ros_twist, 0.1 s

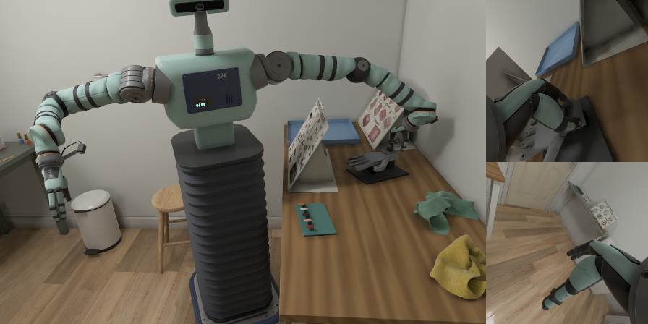R 285 -477 223, 0 0 -100, 100 0 0, 81, tips 13 -10 103, 18 89 104, 3 90 105. L 106 730 96, 0 0 -100, 96 28 0, 19, tips 12 -17 104, 13 -61 105, 5 -37 62. Base. Camera 1165 -184 676, -88 21 -42, 27 96 -8

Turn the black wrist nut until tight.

right_twist: {linear: {x: 0.000, y: 0.000, z: 0.000}, angular: {x: 0.00, y: 0.00, z: 0.00}}
right_gripper: {position: 0.081}
right_thumb: {thumb_x: 0.000, thumb_y: 0.000, thumb_z: 0.000}
right_index: {index_x: 0.000, index_y: 0.000, index_z: 0.000}
right_middle: {middle_x: 0.000, middle_y: 0.000, middle_z: 0.000}
left_twist: {linear: {x: -0.021, y: -0.067, z: 0.003}, angular: {x: 0.00, y: 0.00, z: 0.00}}
left_gripper: {position: 0.019}
left_thumb: {thumb_x: 0.000, thumb_y: 0.000, thumb_z: 0.000}
left_index: {index_x: 0.000, index_y: 0.000, index_z: 0.000}
left_middle: {middle_x: 0.000, middle_y: 0.000, middle_z: 0.000}
cmd_vel: {linear: {x: 0.000, y: 0.000}, angular: {z: 0.00}}
